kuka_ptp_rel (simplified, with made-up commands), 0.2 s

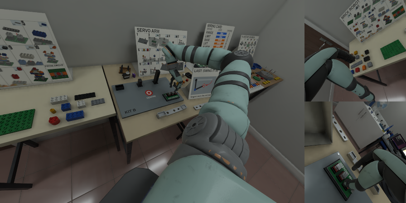R joints 35 105 -37 91 -123 143 -46, 325 -541 875, -2 3 -100, -99 15 2, 16, tips 13 19 105, 13 59 106, 5 37 62. L joints 106 89 -54 118 123 -107 90, 492 252 1102, 0 0 -100, -100 0 0, 81, tips 13 10 103, 18 -89 104, 3 -90 105. Torso joints 155. Base. Head -49 41. Camera 173 -65 1262, 32 -57 -75, -73 -66 18

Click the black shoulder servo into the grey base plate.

R: PTP_REL {A1 6.54, A2 -2.11, A3 -1.17, A4 4.63, A5 -8.43, A6 3.45, A7 -8.93}
R: GRIP(15.9)
L: PTP_REL {A1 0.04, A2 0.02, A3 0.01, A4 0.05, A5 0.04, A6 -0.03, A7 0.05}
